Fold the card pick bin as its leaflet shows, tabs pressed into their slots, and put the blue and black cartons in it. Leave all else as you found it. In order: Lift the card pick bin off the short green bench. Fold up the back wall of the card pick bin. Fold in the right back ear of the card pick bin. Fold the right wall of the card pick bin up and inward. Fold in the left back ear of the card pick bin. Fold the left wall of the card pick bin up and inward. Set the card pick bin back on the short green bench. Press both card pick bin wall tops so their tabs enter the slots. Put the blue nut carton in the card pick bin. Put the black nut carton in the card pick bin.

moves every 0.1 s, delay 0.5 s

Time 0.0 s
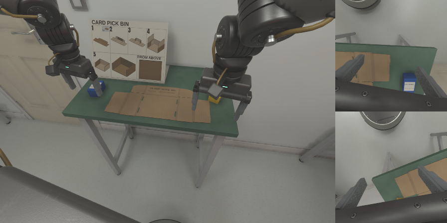C548 R537586330500600500406500533110e570483282 L426595367500600500405500533110e391500321 E519548

hold
R500498500 L500498500
R500495500e500495500 L500495500e500495500
R500489500e500489500 L500489500e500489500
R500484500e500483501 L500483500e500483500
R501479499e500479500 L500479499e500479500
R501474499e500475499 L500474499e500475499
R500470500e500473497 L500470500e500473498
R500471500e500474498 L501471500e501474499
R500474500e500476499 L501474500e500476500
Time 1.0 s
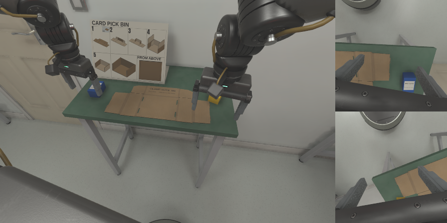C548 R537585330500600500406500533110e569482281 L426595367500600500405500533110e391499321 E519548

R500477499e500477500 L500477499e500477500
R500477500e500477500 L500476500e500476500
R500478500e500477501 L500477500e500477500
R500477500e500477500 L500477500e500477500
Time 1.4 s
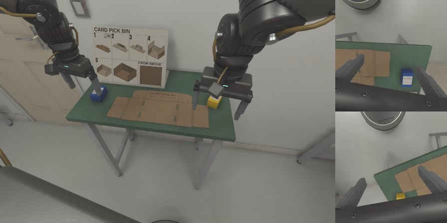C547 R537584330500600500406500533110e569482281 L426593367500600500405500533110e391500320 E519548

R501477500e500477500 L500478500e500477500
R501476500e500477500 L500476500e500476500
R500477500e500477501 L501477500e500477500
R500476499e500477500 L501476500e500477500
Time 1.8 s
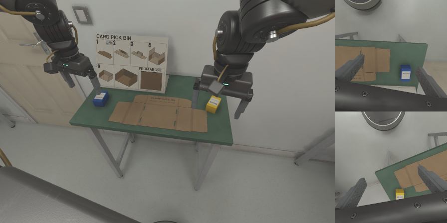C548 R537584330500600500406500533110e569482281 L426593367500600500405500533110e391500320 E519548

R500477499e500477500 L500478499e500477500
R500477500e500477500 L500477499e500477500
R500477500e500477501 L500477499e500477500
R500477500e500477501 L500476500e500477500
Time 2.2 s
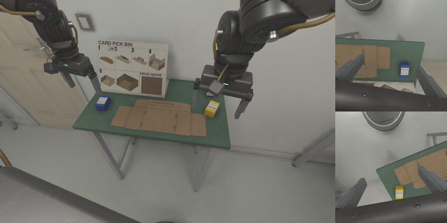C548 R537584330500600500406500533110e570482281 L426593367500600500405500533110e391499320 E519548

R500476500e500476500 L500476500e500476500
R500477500e500477500 L500477500e500477500
R501477500e500477500 L500477500e500477500
R501477499e500477500 L500477500e500477500
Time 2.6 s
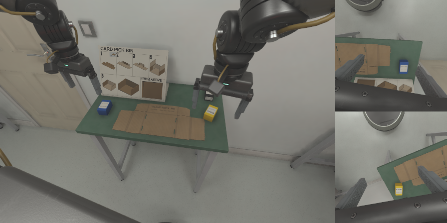C547 R537584330500600500406500533110e569481281 L426594367500600500405500533110e391498321 E519548

R500478499e500477500 L500477500e500477500
R500480500e500478502 L501480500e500478501
R500485500e500481504 L501484500e499481503
R500491500e500487503 L500491499e499488502
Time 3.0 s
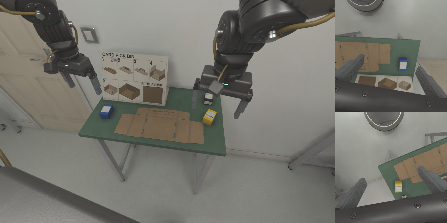C548 R537584330500600500406500533110e569482281 L426594367500600500405500533110e391500320 E519548

R500496500 L500496500
hold
hold
hold
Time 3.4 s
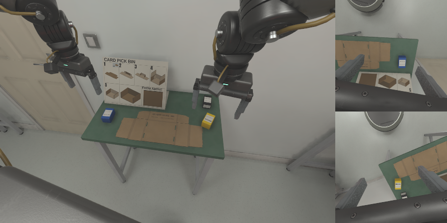C547 R537585330500600500406500533110e570481282 L426594367500600500405500533110e391499321 E519548

hold
R500499500500523500500 L496500497501502501500
R500499500500546500500 L492502495502504501500
R500499500500561500500 L484506490503507502500
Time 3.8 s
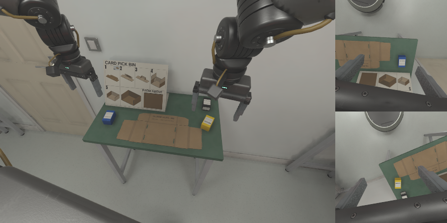C548 R537586330500600500406500533110e569483282 L426596367500600500405500533110e391501321 E519548

R500500500500562500500 L479510487504509502500
R500500499500562500500 L476514485505509500500
R500500499500562500500e510508506 L477518485506507496500
R499499499500562500500 L481522487506504493500
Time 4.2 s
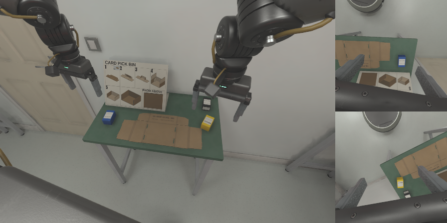C548 R537586330500600500417500556110e571484283 L425596366499600501406499535110e390501320 E519548

R499500500500563500500 L484525488506502491500
R499500500500562500500 L490526491505500490500
R501500500500562500500 L496526493504498489500
R501500500500562500500e507508506 L501525496503497489500
